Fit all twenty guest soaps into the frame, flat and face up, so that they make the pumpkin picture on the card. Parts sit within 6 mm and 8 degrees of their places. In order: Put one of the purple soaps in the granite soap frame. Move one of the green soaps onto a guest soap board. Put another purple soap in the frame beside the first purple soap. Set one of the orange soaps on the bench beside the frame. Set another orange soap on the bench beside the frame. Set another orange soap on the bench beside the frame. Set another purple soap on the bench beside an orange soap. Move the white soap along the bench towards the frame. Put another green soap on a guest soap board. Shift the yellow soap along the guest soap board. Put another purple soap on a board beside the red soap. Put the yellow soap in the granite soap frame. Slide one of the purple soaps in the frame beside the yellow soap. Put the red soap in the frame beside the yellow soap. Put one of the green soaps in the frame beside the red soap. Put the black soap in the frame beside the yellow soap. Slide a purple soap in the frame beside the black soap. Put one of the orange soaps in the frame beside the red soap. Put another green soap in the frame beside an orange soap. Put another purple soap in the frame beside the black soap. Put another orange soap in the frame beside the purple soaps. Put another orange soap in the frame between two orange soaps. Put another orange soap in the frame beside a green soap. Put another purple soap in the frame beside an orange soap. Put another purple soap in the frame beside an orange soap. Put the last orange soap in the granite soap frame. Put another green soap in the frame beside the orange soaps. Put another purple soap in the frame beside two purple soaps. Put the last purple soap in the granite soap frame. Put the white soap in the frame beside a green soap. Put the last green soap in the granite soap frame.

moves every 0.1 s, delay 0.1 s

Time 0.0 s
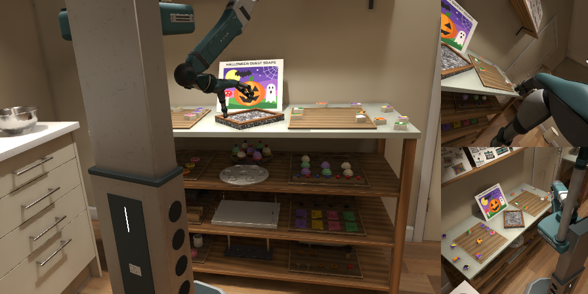C518 R516560556540588525580453539096t515488623i521606624m504606625e529464558

hold
R500500501
R501500503499499502500
R502499510496497505500
R503499518493494509500
R504502527490491514500
R505506534487489517500
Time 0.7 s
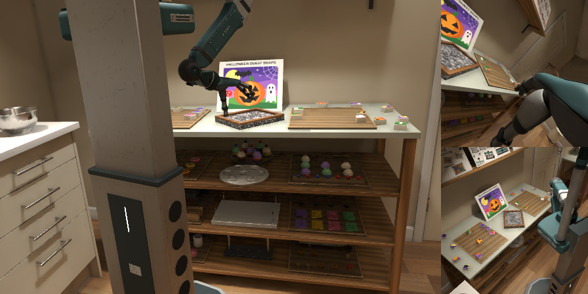C518 R517561560532592522581462545096t515488623i521606624m504606625e528456562

R505513537485489518500
R504521539484489519500
R504524536485491517500
R504524531487493514500
R502519522491495509500
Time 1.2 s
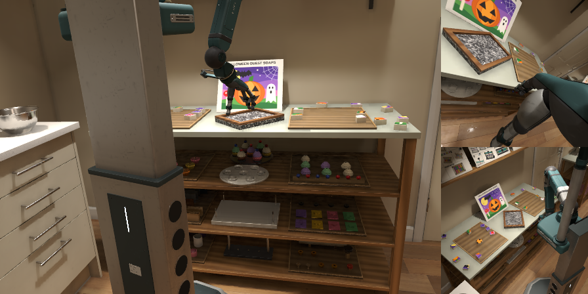C518 R519570578498600499576502565096t515488623i521606624m504606625e518432573

R500511512495497505500
R499505505
R499501501499500501500
hold
R500500500
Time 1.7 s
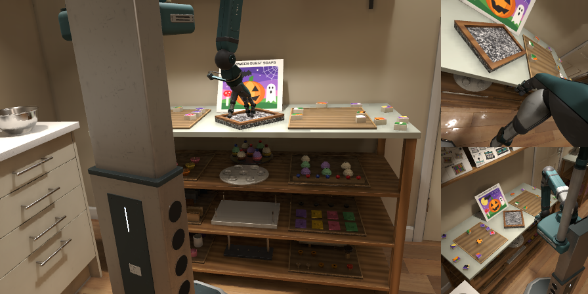C518 R519576584489599489572516568096t515488623i521606624m504606625e515432576

hold
B499500496
B496500487
B492500473
B489500460
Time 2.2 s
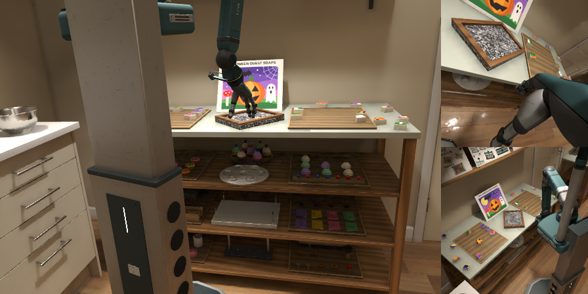C518 R521576582488599489573516566096t515488623i521606624m504606625e516432574

R500499498 B486501449
R501500499 B483501439
B480501433
B479501428
B478501425
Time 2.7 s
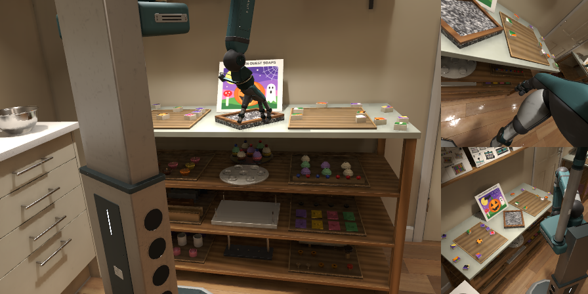C518 R530576560486599492585516551096t515488623i521606624m504606625e524432552

B478502424
B479501428
B481501433
B483501440
B486501449
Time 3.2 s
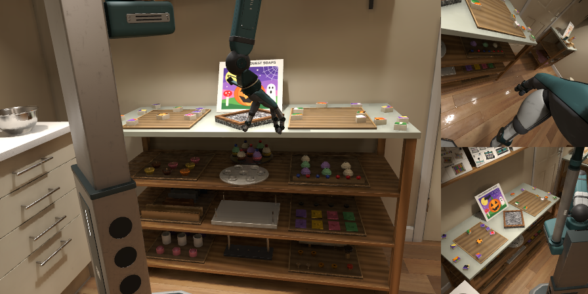C518 R534576523485599496596516523096t515488623i521606624m504606625e527432520

R500500500 B489501461
B492501473
R500500501 B496500487
B502500494
B512500490
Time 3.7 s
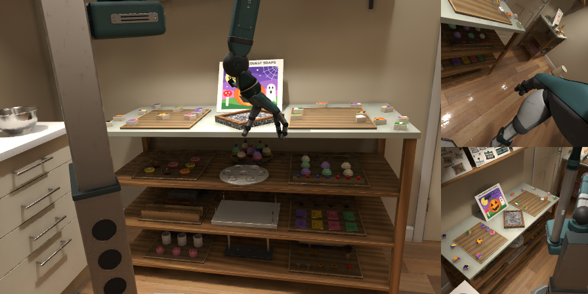C518 R533576510484599498598516513096t515488623i521606624m504606625e526432505

B523500480
B534499469
B544499459
B553498452
B559497446
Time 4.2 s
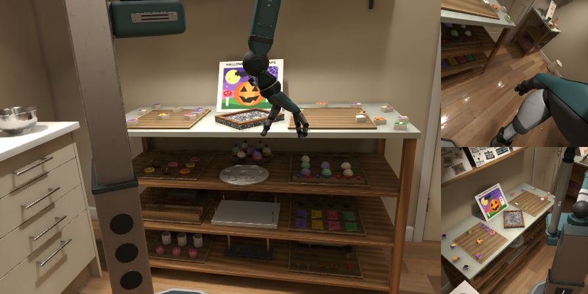C518 R551576505484599500599516502096t515488623i521606624m504606625e540432502

R501500499 B563497442
B565497442
B565497442
B563497443
B559497446
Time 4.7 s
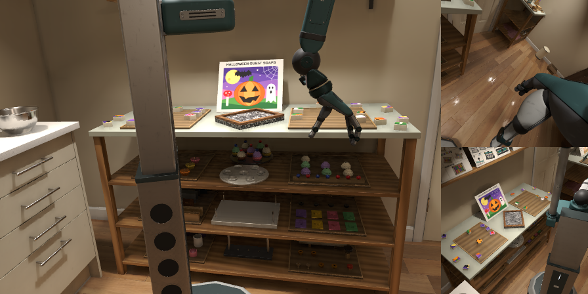C518 R582576491484599503597516483096t515488623i521606624m504606625e573432489

B552497453
B544498461
B534499471
R498499501 B524499480
B512499489
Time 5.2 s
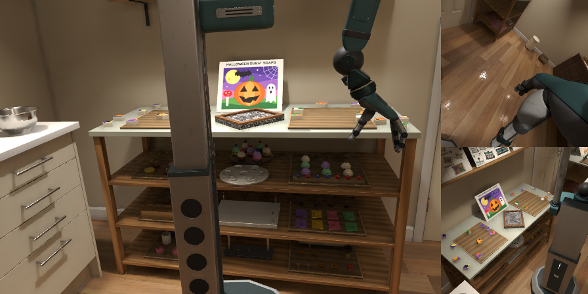C518 R606576475485599505593516467096t515488623i521606624m504606625e596432474

B504500500
B504500510
B507500520
B511500530
R502501501 B516500539
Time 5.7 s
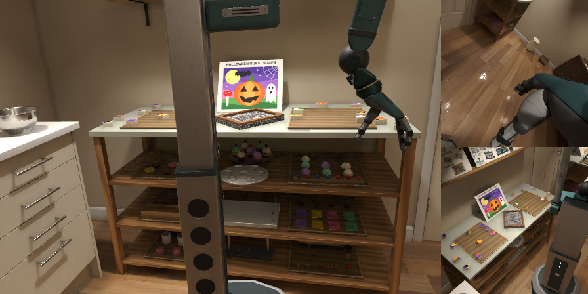C518 R611576477485599505594516469096t515488623i521606624m504606625e601432475

B520500547
B522501555
R501500501500499500500 B525501563
B527501568
B529502572
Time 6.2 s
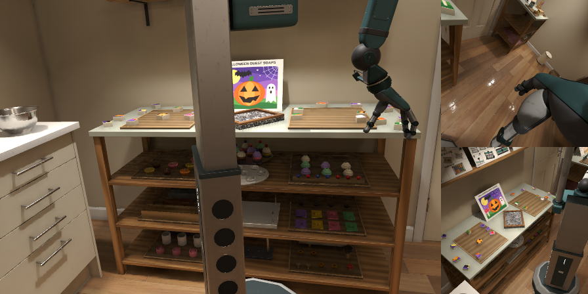C518 R626576499484599502598516488096t515488623i521606624m504606625e615432494

B531502578
B533502580
B533502582
B533503582
R499500500 B533503581
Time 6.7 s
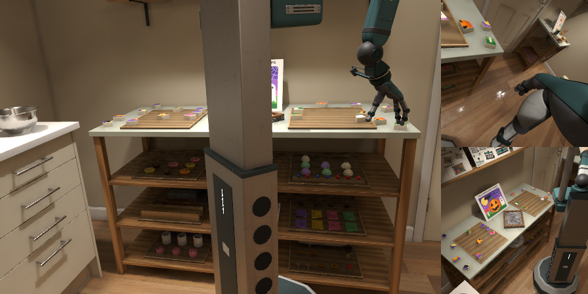C518 R639576536484599497597516518096t515488623i521606624m504606625e630432527

B532502578
B530502574
B528502571
B527502566
B525502558
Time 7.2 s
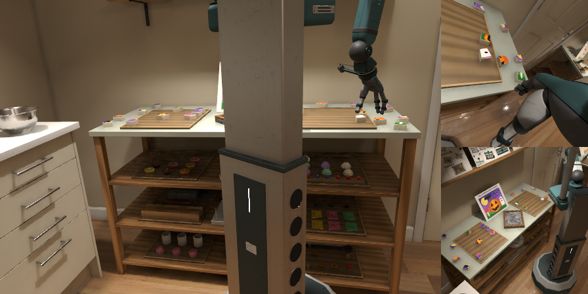C518 R641576574486599493588516545096t515488623i521606624m504606625e635432563

B521501550
B518501542
B514501534
R500500499 B510501525
B506501515
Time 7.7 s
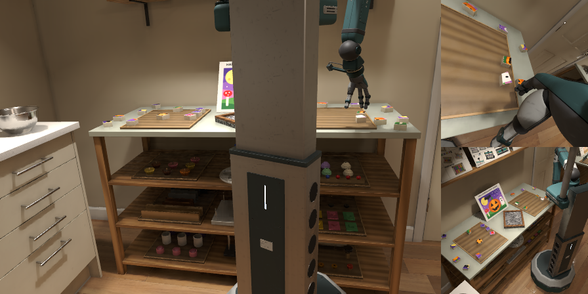C518 R637576596487599491579516559096t515488623i521606624m504606625e632432587

hold
R500499499
hold
hold
hold
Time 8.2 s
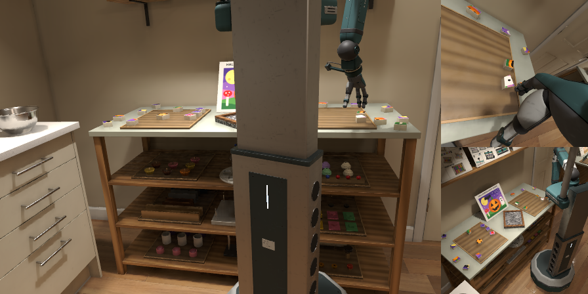C518 R636576598488599490578516560096t515488623i521606624m504606625e632432590

R500500500500500500500 B500500500
hold
hold
Re499499499
R500499500
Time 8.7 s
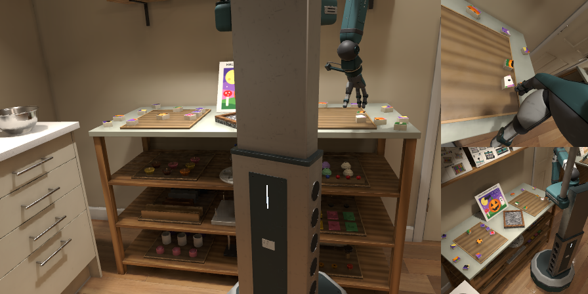C518 R636576598488599490578516560096t515488623i521606624m504606625e632432590

Re498498498
Re498499498
Re497500498
Re497499498
Re496499497
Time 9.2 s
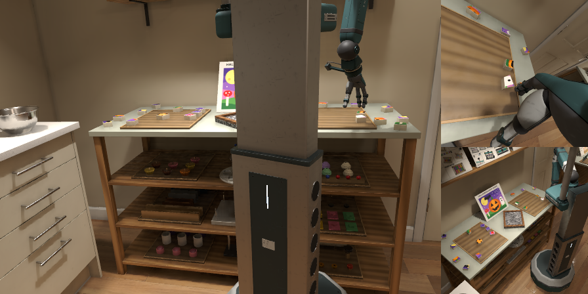C518 R636576598488599490578516560096t515488623i521606624m504606625e631431589

Re495499496
Re495499496
Re494498496
Re493499495
Re492499494
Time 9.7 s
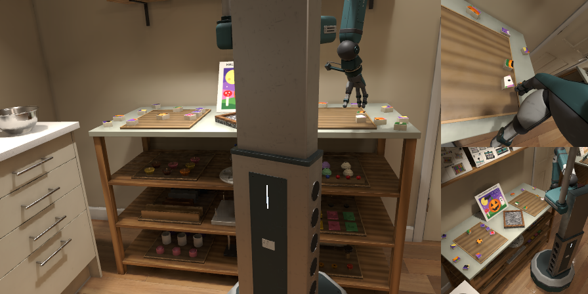C518 R636575598488599490579515560096t515488623i521606624m504606625e628431587

Re491499493
Re491499493
Re490499492
Re489499492
Re489500491
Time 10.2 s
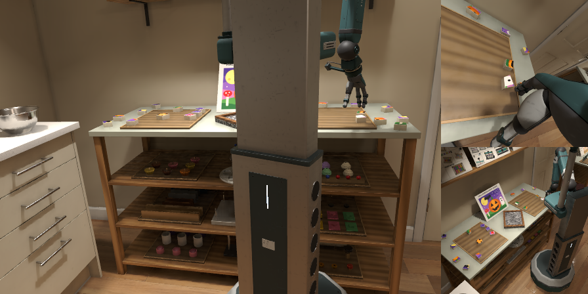C518 R636575598488599490579516560096t515488623i521606624m504606625e623431583

Re488500491
Re487500490
Re486501489
Re486501489
Re486502489
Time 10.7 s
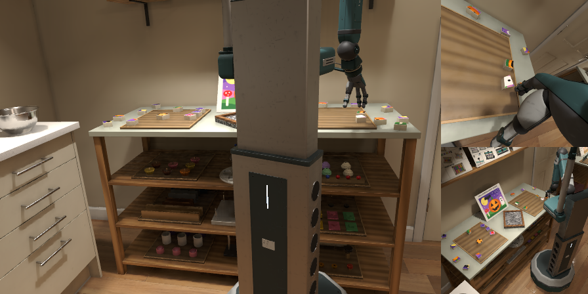C518 R636575598488599490579515560096t515488623i521606624m504606625e616431578

Re486502489
Re485503489
Re485504488
Re484504488
Re484505487
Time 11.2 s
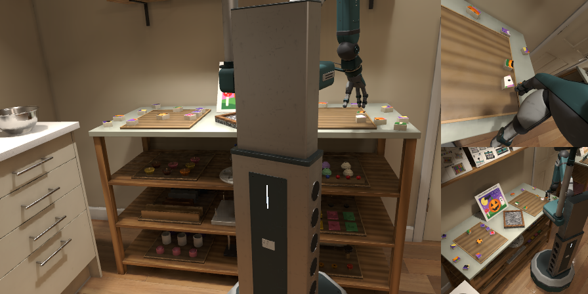C518 R636575598488599490579516560096t515488623i521606624m504606625e608433572

Re484506487
Re484507487
Re484507488
Re487506490
Re490506492
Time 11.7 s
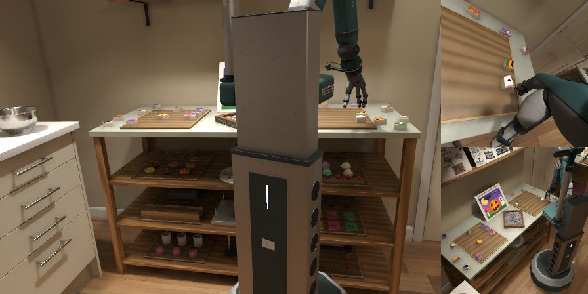C518 R636575598488599490579516560096t515488623i521606624m504606625e599436565

Re492505494
R500501500e493505495
Re494504496
hold
R500501500e497503498
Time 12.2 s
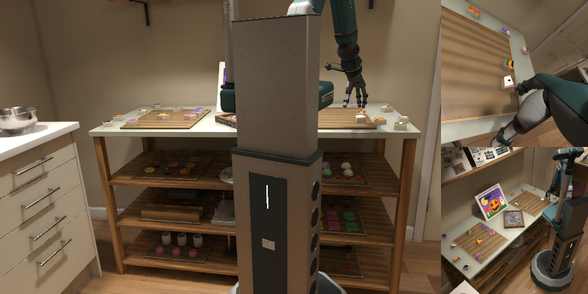C518 R636575598488599490578516560096t515488623i521606624m504606625e595438561

hold
hold
hold
hold
R505500500501503500500t500511501i500489501m500488500
R513500501503507500500
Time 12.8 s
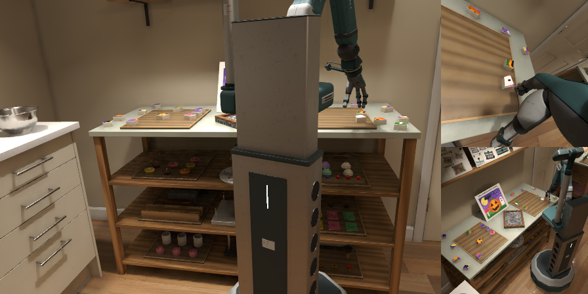C518 R636576598488599490578516560096t515488623i521606624m504606625e594439561

R530499501507516500500t500514501i500487500m500488500
R548499501511525501500t500512500i500489500m500488500
R562500501515531501500t500512500i500488500m500488500
R569503500518534501500t500511500i500494500m500489500
R572509500519534500500t500504500i500497500m500499500
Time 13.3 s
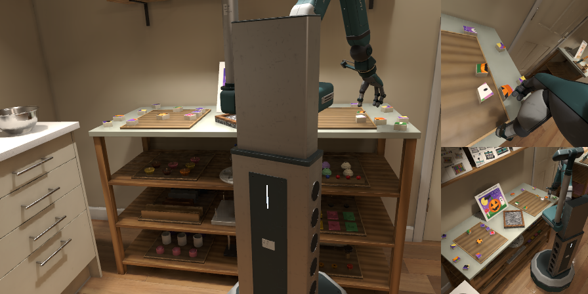C518 R652575599486599507593510536068t515505625i521588625m504588625e602442561

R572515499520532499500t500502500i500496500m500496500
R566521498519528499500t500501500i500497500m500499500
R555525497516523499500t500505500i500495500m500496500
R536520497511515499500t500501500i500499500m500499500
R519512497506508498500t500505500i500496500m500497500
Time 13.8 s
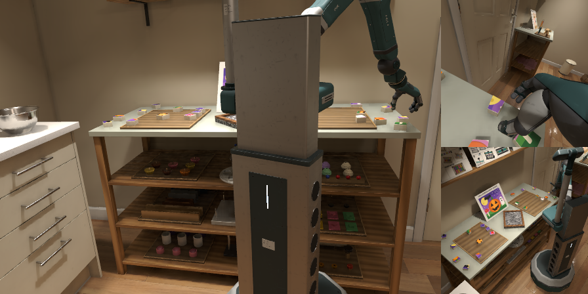C518 R691584601502588547597509479052t515514625i521580625m504581625e623458563

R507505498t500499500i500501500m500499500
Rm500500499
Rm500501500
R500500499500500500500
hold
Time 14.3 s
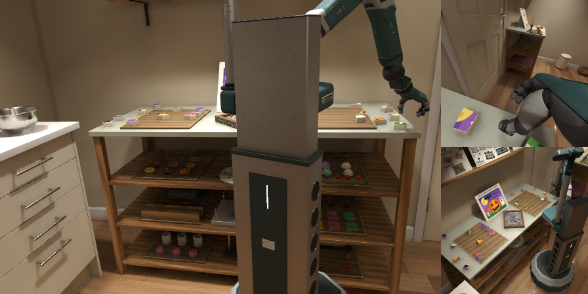C518 R696587600507585552596509473050t515515625i521579625m504579625e627463563

R500500501
R500500505
R498500512502499499500
R495501528504497498500
R492501542505496498500
